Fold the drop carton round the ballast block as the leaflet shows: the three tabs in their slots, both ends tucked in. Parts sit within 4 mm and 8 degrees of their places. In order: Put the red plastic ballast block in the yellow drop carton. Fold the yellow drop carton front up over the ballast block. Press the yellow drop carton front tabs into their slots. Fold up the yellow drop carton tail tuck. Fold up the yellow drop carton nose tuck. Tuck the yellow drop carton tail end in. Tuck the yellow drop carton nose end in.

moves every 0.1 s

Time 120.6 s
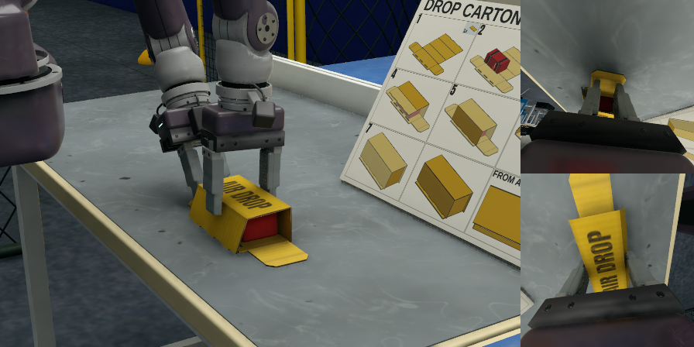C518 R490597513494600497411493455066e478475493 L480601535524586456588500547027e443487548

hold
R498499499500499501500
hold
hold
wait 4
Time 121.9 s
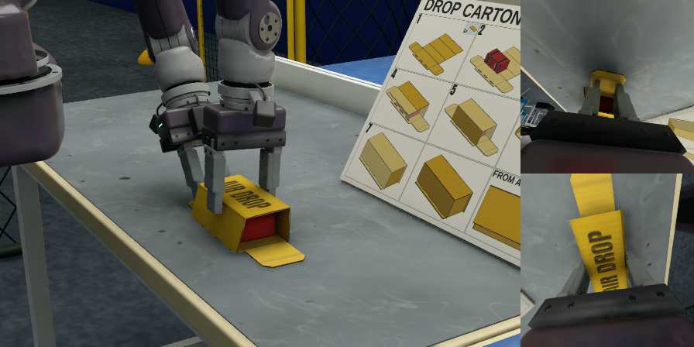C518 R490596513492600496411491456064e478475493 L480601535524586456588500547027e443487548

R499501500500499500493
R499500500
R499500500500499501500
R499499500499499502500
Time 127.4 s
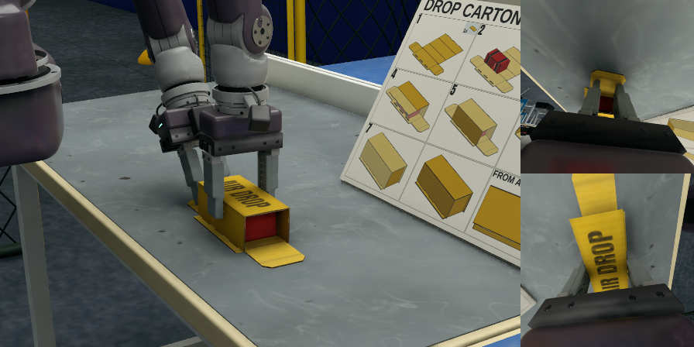C518 R490598514497600498410496456063e477475494 L480601535524586456588500547027e443488548

hold
hold
hold
R498501498500500499507
R498502498501500498500
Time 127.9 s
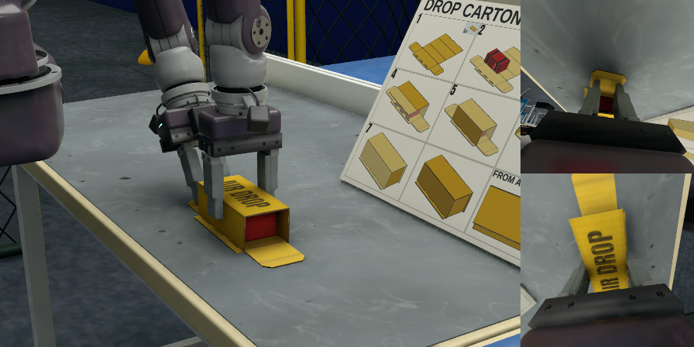C518 R490598514498600499410497456062e477475494 L480601535524586456588500547027e443488548

R498502498501500498500
R498502499501500498500
R498502498501500498500
hold
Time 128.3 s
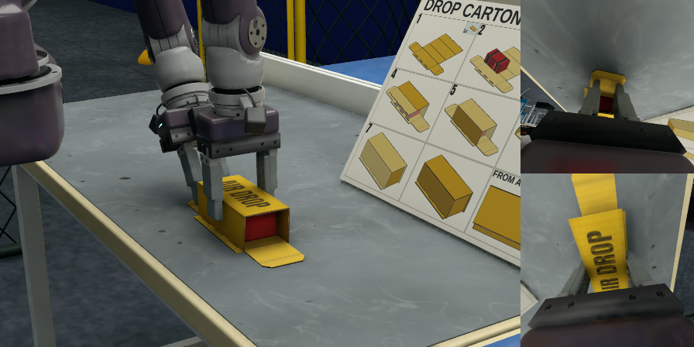C518 R490598514500600500410500456063e477475494 L480601535524586456588500547027e443487548

R498502498
R498503498
R498504498
hold
R498505498
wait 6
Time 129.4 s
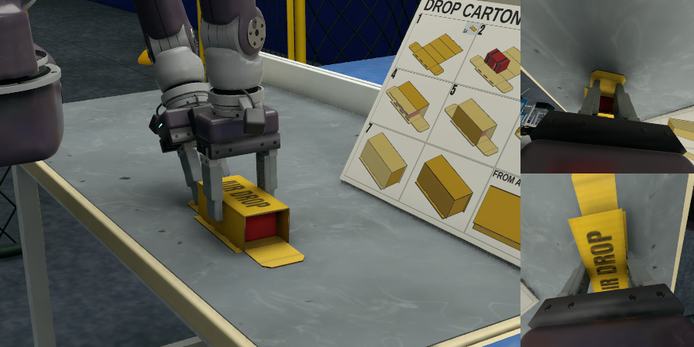C518 R490598514500600500410500456063e477475494 L480601535524586456588500547027e443488548

L498499500501501501500
L497497500502503501500
R498504498 L497495501503504501500
L496495503505503502497
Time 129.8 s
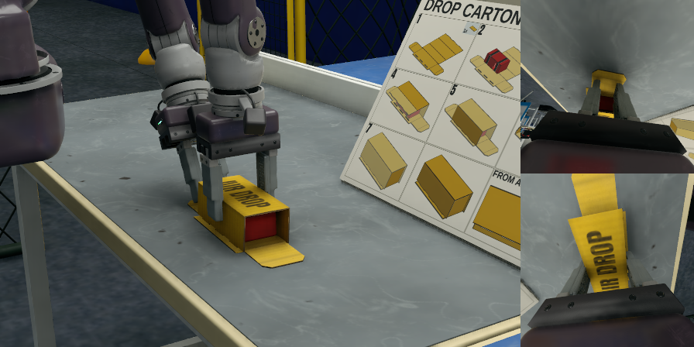C518 R490598514500600500410500456063e476475494 L479600536521588457590500544027e443486548

L495497505507501503500
R499503498 L495499507509500504495
L495500509511500506500
L495501510513500507500
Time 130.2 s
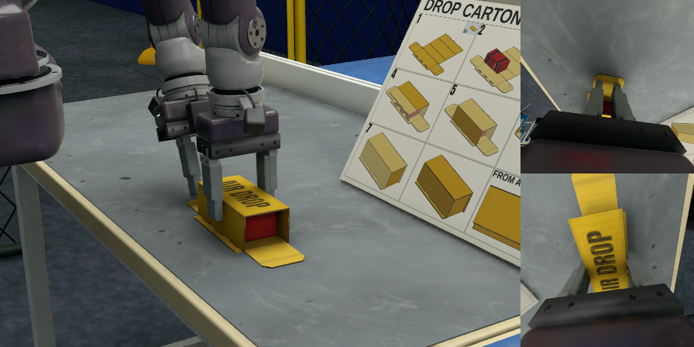C518 R490598514500600500410500456063e477475494 L477600539515594469590500543019e444482546

L495500511513500506500
L495500511513500505500
L495501509512500505500
L496502507511500505503
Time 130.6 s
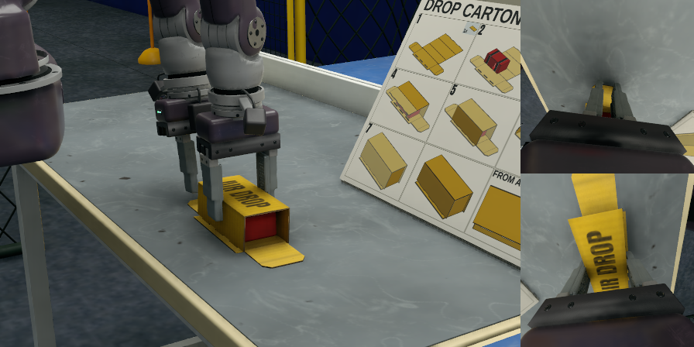C518 R490598514500600500410500456063e476475494 L475600544507599487590500544019e449478543

L496504506510500505500
L496505505509500504495
L497504503507500503500
L498502502505500502500
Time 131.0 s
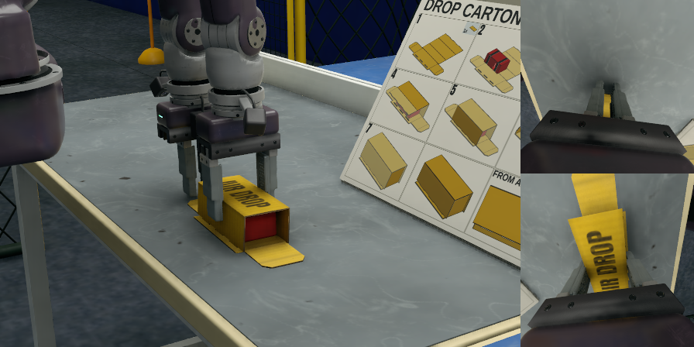C518 R490598514500600500410500456063e476475494 L474602546501600498590500543017e457477541

L499501501
hold
hold
hold
hold
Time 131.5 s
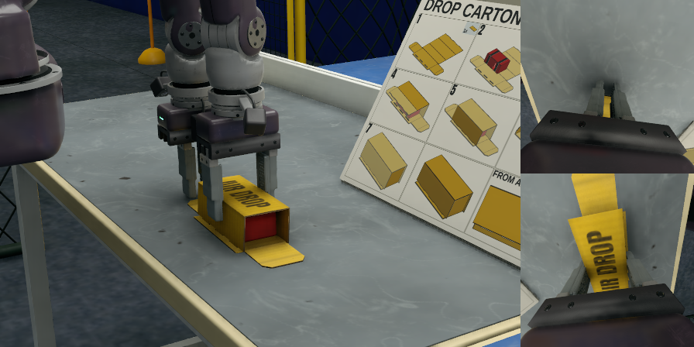C518 R490598514500600500410500456063e476475494 L474603547499600502590500543016e458477541

hold
L500499499
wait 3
L500500500
hold
L500501499
hold
L499501499
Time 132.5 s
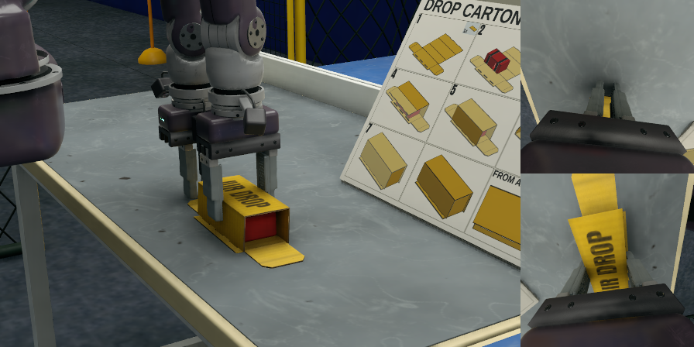C518 R490598514500600500410500456063e476475494 L474603547499600502590500543016e458478541

hold
hold
L500501499
hold
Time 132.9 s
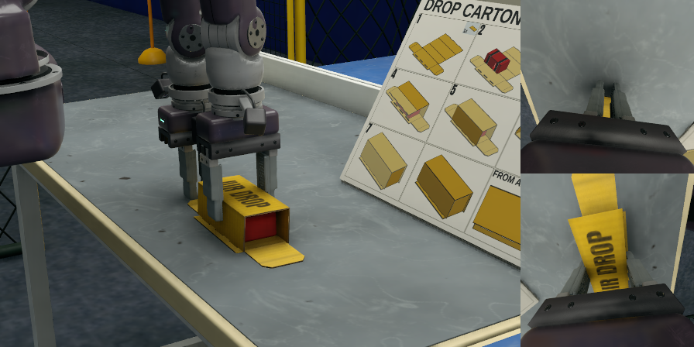C518 R490598514500600500410500456063e476475494 L474603547499600502590500543016e458478541

R500499499500500500500 L500499499
hold
hold
hold
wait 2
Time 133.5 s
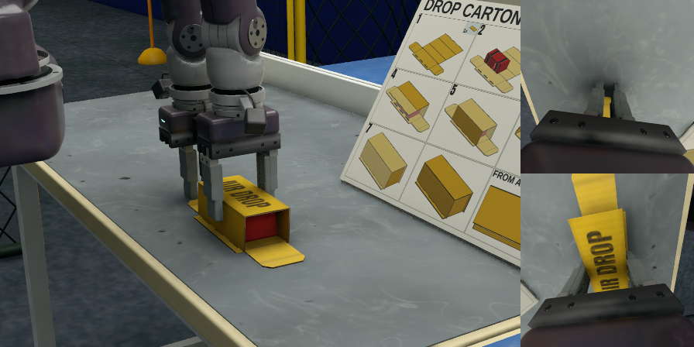C518 R490598514500600500410500456063e477475494 L474603547499600502590500543016e458478541

hold
L498500499
L498500498
L498499497
L499499497
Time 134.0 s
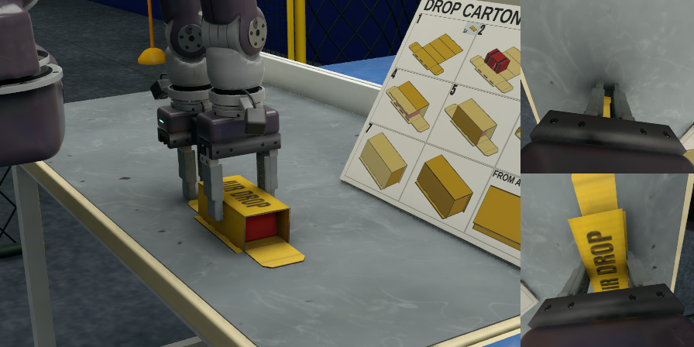C518 R490598514500600500410500456063e477475494 L474603546499600502590500543016e458478540

hold
L500500498
hold
L500499498
L499499500
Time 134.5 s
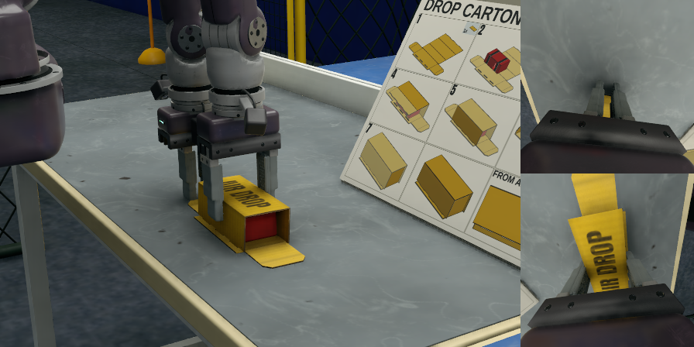C518 R490598514500600500410500456063e477475494 L474603546499600502590500543016e458478540

L499499500
hold
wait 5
L500499499
L500498498
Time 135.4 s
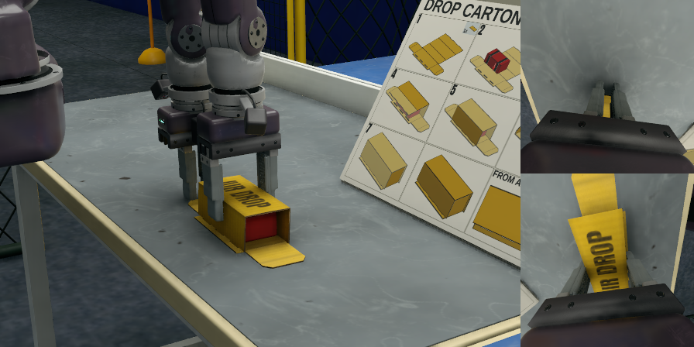C518 R490598514500600500410500456063e477475494 L474603546499600502590500543016e458478540

hold
L499497499
L500496498
L500496498
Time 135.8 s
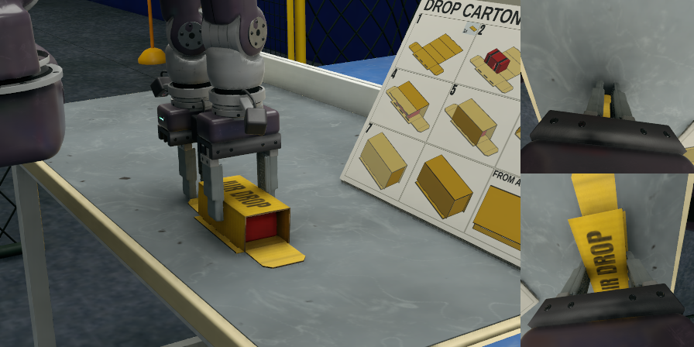C518 R490598513500600500410500456063e477475494 L474602546499600502590500543016e458477540

L500497498
L500497498
L500497498
L500497498
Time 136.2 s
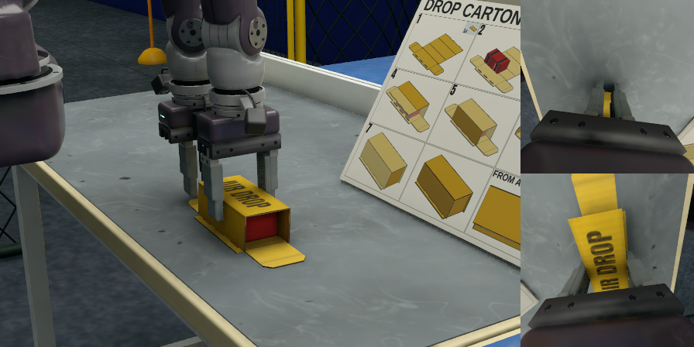C518 R490598514500600500410500456063e477475494 L474601545499600502590500543016e458476539

L500497497
L500498497
L500498497
L500499497
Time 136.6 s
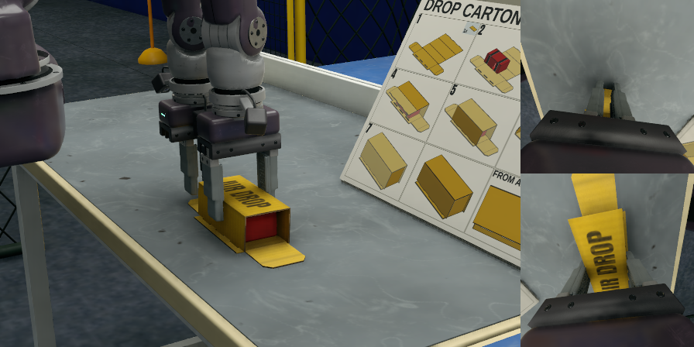C518 R490598514500600500410500456063e477475494 L475600544499600502590500543016e458476538

L500499498
hold
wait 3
L498500502
L497501505
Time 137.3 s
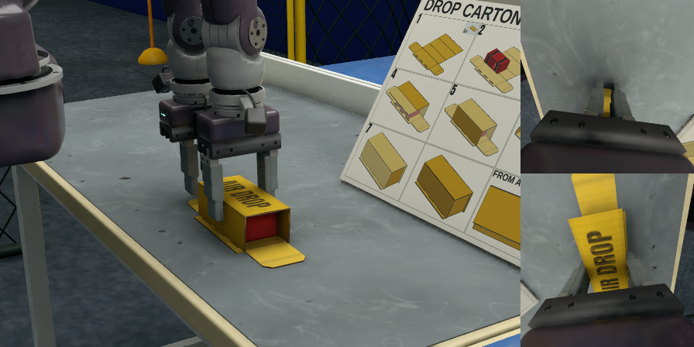C518 R490598514500600500410500456063e477475494 L475601544499600502590500543016e458476538

L497502505
L498502504
L498502503
L498502502
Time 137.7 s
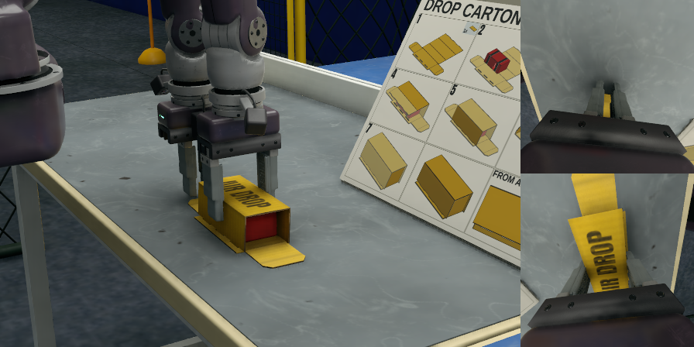C518 R490598514500600500410500456063e477475494 L474602546499600501590500543016e458477540

L499503501
L499503501
L499502500
hold
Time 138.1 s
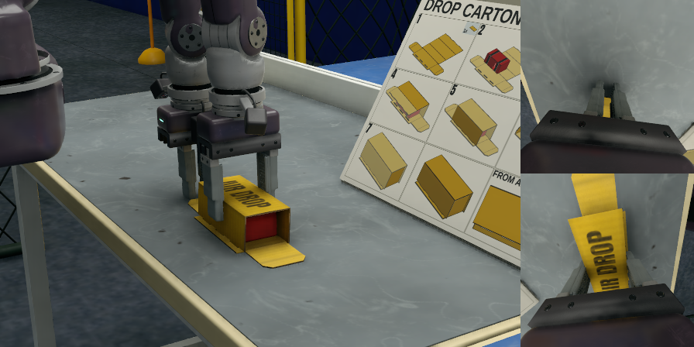C518 R490598514500600500410500456063e477475494 L474603547499600501590500543016e458478541

L500500499
L500500499
L499501498
hold
L500501497
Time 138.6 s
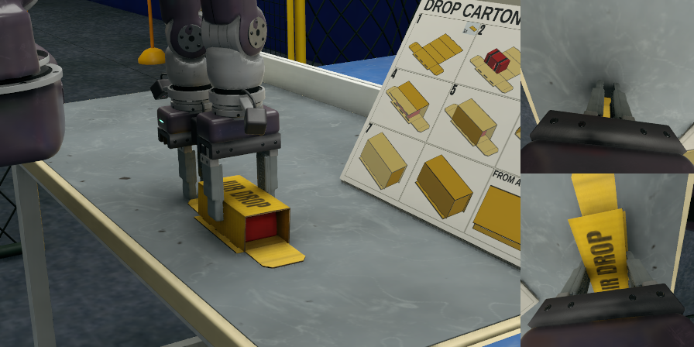C518 R490598514500600500410500456063e477475494 L474603547499600502590500543016e458478541

hold
L501500497
L501500496
hold
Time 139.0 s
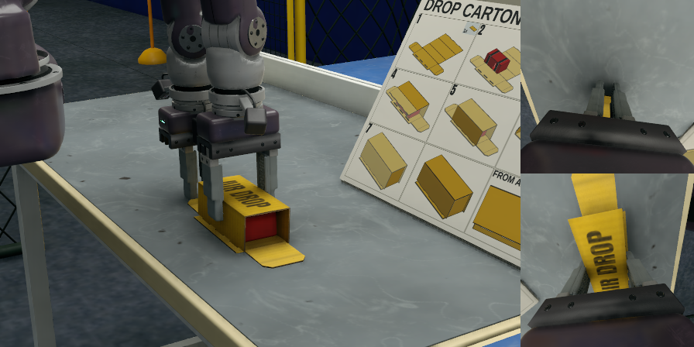C518 R490598514500600500410500456063e477475494 L474603546499600502590500543016e458478540

L499500498
hold
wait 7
L500500497
hold
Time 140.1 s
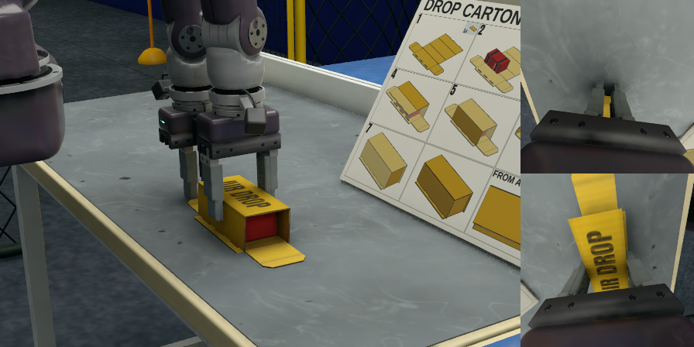C518 R490598513500600500410500456063e477475494 L474603546499600502590500543016e458478540

L500500496
hold
hold
hold
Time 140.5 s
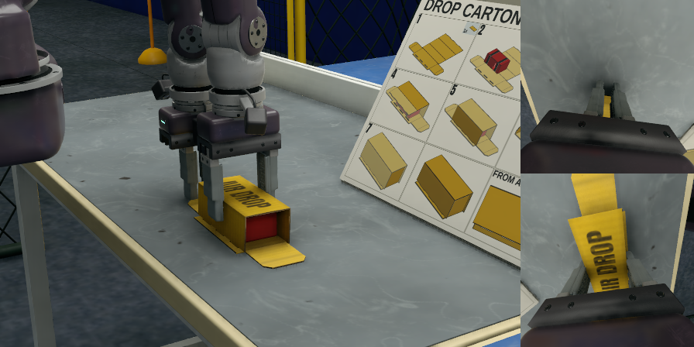C518 R490598513500600500410500456063e477475494 L474603545499600502590500544016e458478539

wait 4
L500499497
L500498497
hold
L500497498
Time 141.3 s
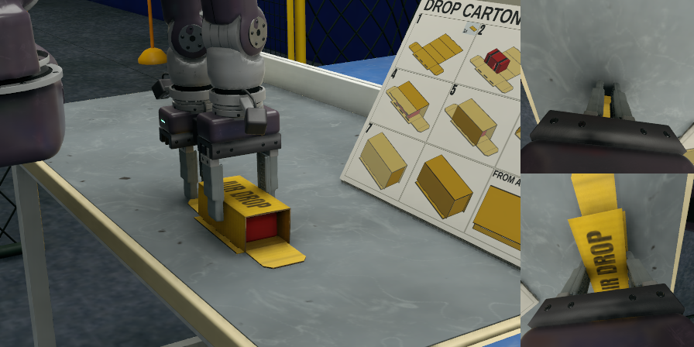C518 R490598513500600499410500456063e477475494 L474603545499600502590500543016e458478539

L500497497
L500497497
L500497497
L500496496
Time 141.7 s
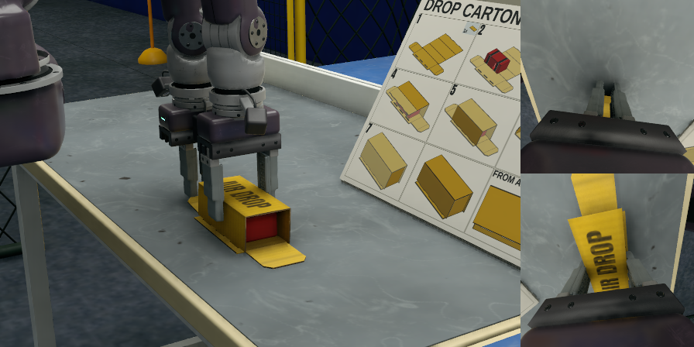C518 R490598513500600499410500456063e477475494 L474602545499600502590500543016e458477539

hold
L500498496
L501498495
L501498495
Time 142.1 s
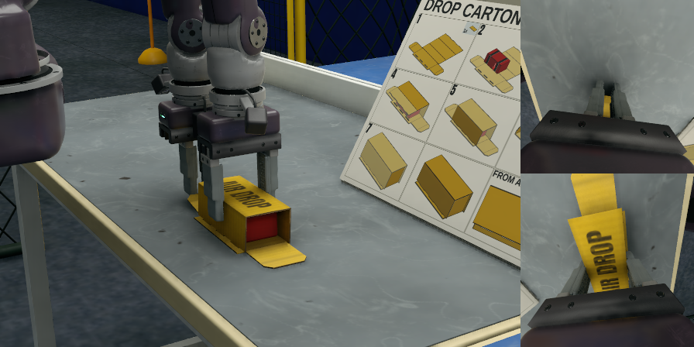C518 R490598513500600499410500456063e477475494 L474601545499600502590500543016e458476538

L502499495
L502500494
L502500493
L503499493
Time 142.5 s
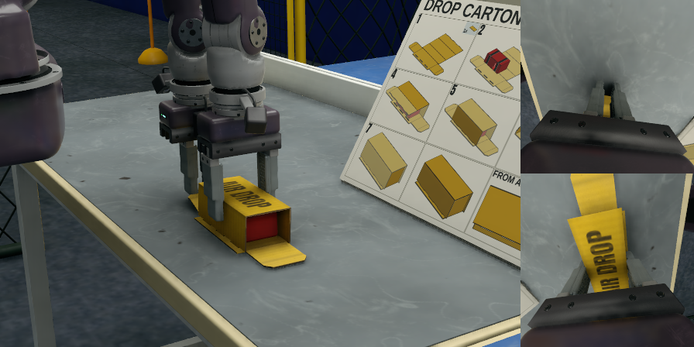C518 R490598513500600499410499457063e477475494 L475601544499600502590500543016e458476538

L502499494
L501500495
L501500496
L501499496
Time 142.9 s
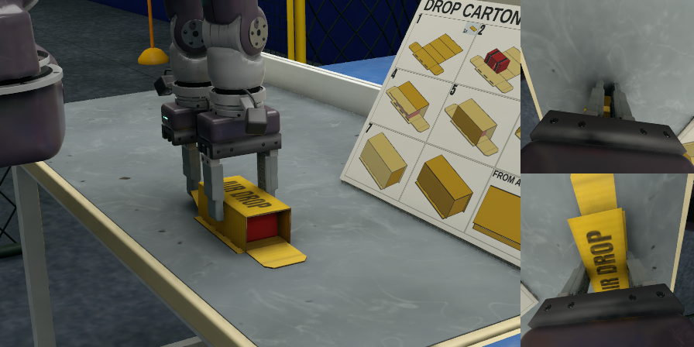C518 R490598513500600500410500456063e477475494 L476601542499600502590500543016e458476537

L501499496
L501500497
L500500498
L500499498
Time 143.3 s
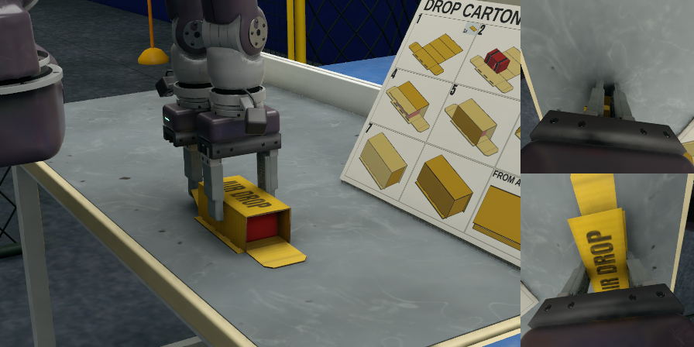C518 R490598513500600500410500456063e477475494 L476601541499600502590500543016e459477536

hold
hold
hold
hold
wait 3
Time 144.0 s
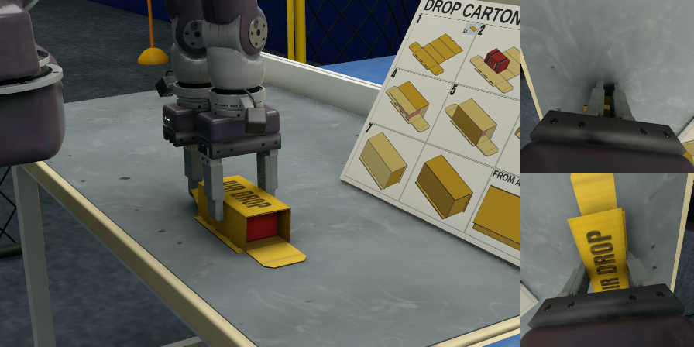C518 R490598513500600500410500456063e477475494 L476601541499600502590500543016e459477536

L499499499496500498500
L499499499493501497500
L499498500491501496500
L500496499490500495500
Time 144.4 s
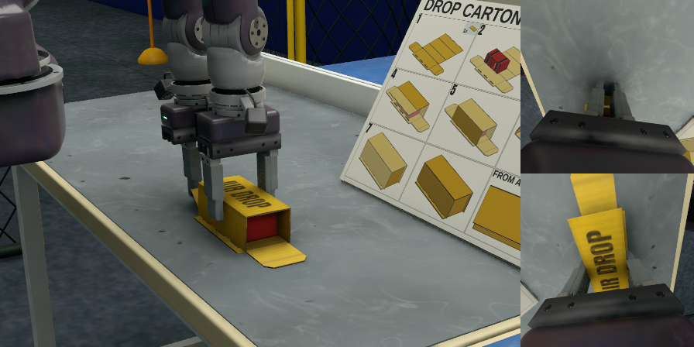C518 R490598513500600500410499456063e477475494 L476601541502600495590500543017e456477539

L501495497490500495500
L501495497490500495500
L501495497491500495500
L501495497491500496500
